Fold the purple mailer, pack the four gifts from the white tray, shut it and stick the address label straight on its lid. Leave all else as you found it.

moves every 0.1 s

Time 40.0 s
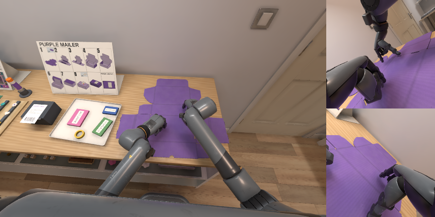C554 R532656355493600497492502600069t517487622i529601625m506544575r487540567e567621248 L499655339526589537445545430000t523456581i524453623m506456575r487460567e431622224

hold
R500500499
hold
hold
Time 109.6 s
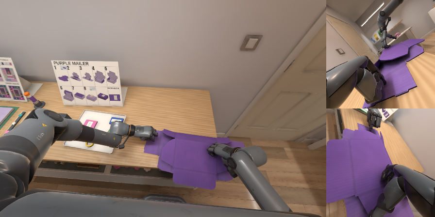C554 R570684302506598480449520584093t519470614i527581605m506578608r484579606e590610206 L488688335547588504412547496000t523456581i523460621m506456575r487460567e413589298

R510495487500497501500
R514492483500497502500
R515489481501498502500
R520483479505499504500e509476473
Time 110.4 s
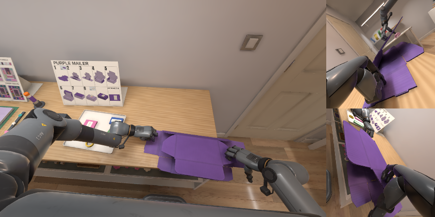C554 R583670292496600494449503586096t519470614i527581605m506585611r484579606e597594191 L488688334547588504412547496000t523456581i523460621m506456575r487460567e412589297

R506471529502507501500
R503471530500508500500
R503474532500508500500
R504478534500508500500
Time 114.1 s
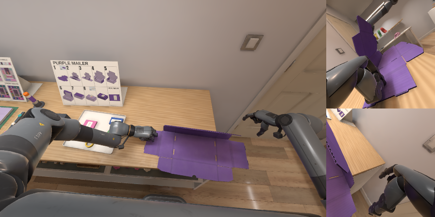C554 R614657335491600501468496595053t517500623i528593625m506544575r487540567e606602224 L487688333546589504411546496000t523457581i523462619m506456575r487460567e411588296

R509507455505491503500t500513487i499488488e497495462 L500492500i500495503
R509507455505491503500t500512485i499489485 L500492500i501492504
R509506455505491503500t500510489i499490490 L500493501i501493503
R506507457505492503500t500501500i500498499 L502493500
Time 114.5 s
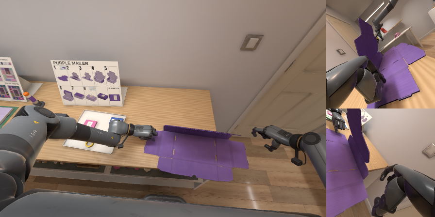C554 R618660315488599508456487589029t517515609i527577610m506544575r487540567e604599208 L487685333546589504411546496000t523457581i523454624m506456575r487460567e409585297

R489509465505495503500t500509499i499491497m500500498r500500498 L511496498500501500500i500499500
R470512475504498503500t500504498i500496498m500499500r500501500 L520500495500502500500
R461514480504499504500t501512495i499489495m500500498r500500498 L525502494500502500500
R460515482505500504500t500498499i500503501m500500501r500500501 L526502495500502500500i500499501
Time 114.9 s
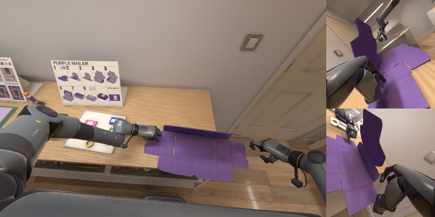C554 R608665304483597515453478585017t517523607i526569608m506544574r487541566e596600197 L495684332546589503411546498000t523457581i523453624m506456575r487460567e411586298

R460515482505500503500 L527501495500502500500
R460514481505500503500 L527501494500502500500i500501500
R461514480505500504500 L527501494500502500500i500501500
R461514480505500504500 L526502495500502500500i500501500
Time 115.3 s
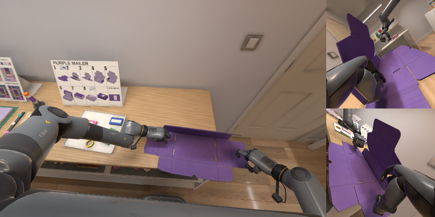C554 R593670297479595522454471584023t517519608i526573609m506544575r487540566e585602187 L505684330546589502411546500000t523456580i524452624m506456575r487460567e417589299

R460514481505499503500 L526501495500502500500e516504504
R460514482505500503500 L526501494
R461514481505500503500 L526501495500502500500
R461514481505500504500 L526501495
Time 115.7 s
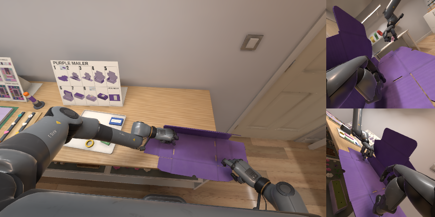C554 R574676287474592530456461581023t517519608i526574609m506544575r487540566e573601180 L517685327546589500411546503000t523456581i523453624m506456575r487460567e424591300

R461514481505500504500 L526501495500502500500
R462513482505500503500 L525501495500502500500
R470512489 L518502497
R479511497 L510502499
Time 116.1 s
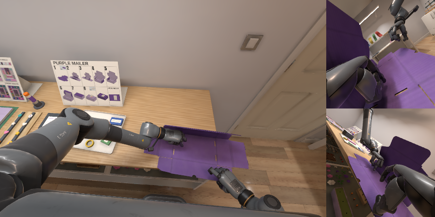C554 R558682281471589536458455578023t517519608i526574609m506544575r487540566e563601176 L528686325546589499411546505000t523456581i523453624m506456575r487460567e431594301

R482510502500499501500 L506503500
R483510503 L506503500
R483510502 L505503500
R483510502 L506502500
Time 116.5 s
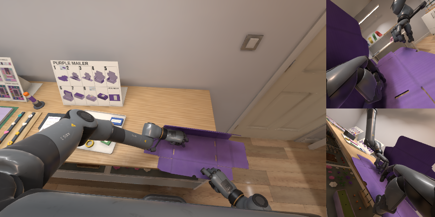C554 R552686282470588536457454578023t517519608i526574609m506544575r487540566e560603178 L530687325546589499411546505000t523456581i523453624m506456575r487460567e433595300

R483510502 L506502500
R484510502e501503504 L505503500
R489510502e507503504 L503504500
R495511501 L502504501
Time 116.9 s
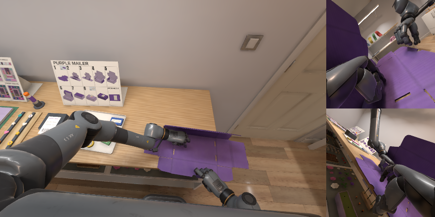C554 R545691283470588535457454578023t517519608i526574609m506544575r487540566e560605180 L532688325546589499411546505000t523456581i523453624m506456575r487460567e436596299

R499510501e504504505 L501504500
R499509501 L500504500
R499510501 L499505500
R498510502 L499507500
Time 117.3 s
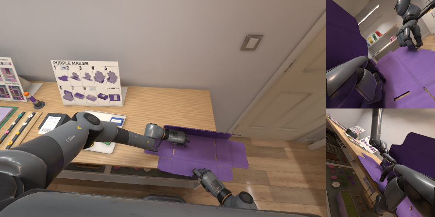C554 R544695283470588535457454578023t517519608i526574609m506544575r487540566e560607183 L532689325547588499412547505000t523456581i524452624m506456575r487460567e437597299

hold
hold
hold
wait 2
R502501500 Li500502499
